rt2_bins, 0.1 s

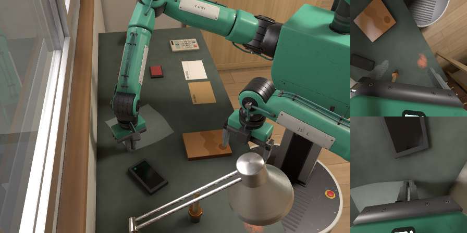R 559 -465 14, 0 0 -100, 94 -35 0, 7. L 495 -74 204, 0 0 -100, 0 100 0, 110. Camera 1124 129 934, -59 -42 -69, -59 81 1

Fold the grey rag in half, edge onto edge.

0 128 129 128 128 128 128 237 128 128 128 128 128 128 0
